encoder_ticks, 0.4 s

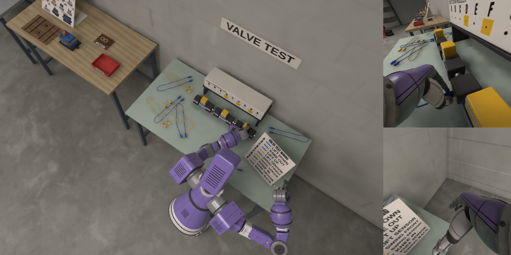R joints 92 72 -43 128 -102 108 -55, 418 -279 383, 27 46 -84, 39 -85 -34, 71, tips 16 -12 123, 15 105 124, 6 44 75, -10 40 66. L joints 59 12 -24 63 -11 -98 126, 605 281 65, 40 -1 -92, 29 -95 14, 4, tips 15 -35 124, 15 -62 126, 7 -45 63, -11 -43 55. Torso joints 495. Base. Camera -297 -197 2198, 27 30 -91, 78 -63 2
3089,2867,1556,3507,888,3277,1421,71,16,-12,123,15,105,124,6,44,75,-10,40,66,2719,2183,1771,2763,1925,932,3485,4,15,-35,124,15,-62,126,7,-45,63,-11,-43,55,495,0,0,2048

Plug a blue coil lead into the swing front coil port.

3088,2867,1556,3507,888,3276,1421,71,16,-12,123,15,106,124,6,44,74,-10,41,66,2636,2233,1740,2997,1947,832,3438,14,15,-28,124,15,-68,125,7,-45,68,-11,-42,61,495,0,0,2048
